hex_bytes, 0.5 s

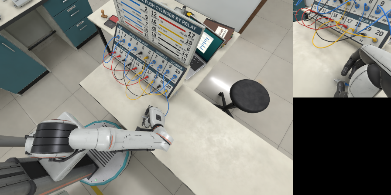R -52 870 191, -45 89 10, 28 4 96, 7, tips 24 46 155, 25 88 157, 9 62 105, -14 57 93, -30 56 84. Base. Camera 892, -4 93 36, 100 5 0

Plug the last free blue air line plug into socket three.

7EB801837800800800F2F800800800800800800800800800800800800800800800800800800
